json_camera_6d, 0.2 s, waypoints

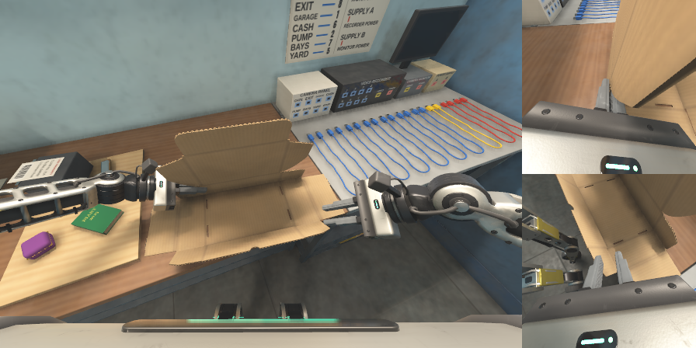R 160 96 416, -68 30 67, 5 -89 45, 23. L -173 41 523, 85 4 53, 20 90 -40, 2. Base. Head 0 52. Camera 494, 0 -62 -79
{"right": {"position": [0.160, 0.096, 0.416], "rotation": [-0.734, -0.336, -0.591, 0.051, -0.894, 0.445], "gripper": 0.023}, "left": {"position": [-0.173, 0.041, 0.523], "rotation": [0.489, -0.441, -0.752, 0.200, 0.896, -0.396], "gripper": 0.002}, "base": [0.000, 0.000, 0.000], "head": [-0.002, 0.906]}

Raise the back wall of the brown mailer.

{"right": {"position": [0.178, 0.082, 0.415], "rotation": [-0.754, -0.439, -0.489, 0.129, -0.829, 0.544], "gripper": 0.023}, "left": {"position": [-0.172, 0.045, 0.523], "rotation": [0.501, -0.386, -0.774, 0.187, 0.922, -0.339], "gripper": 0.000}, "base": [0.000, 0.000, 0.000], "head": [-0.003, 0.906]}
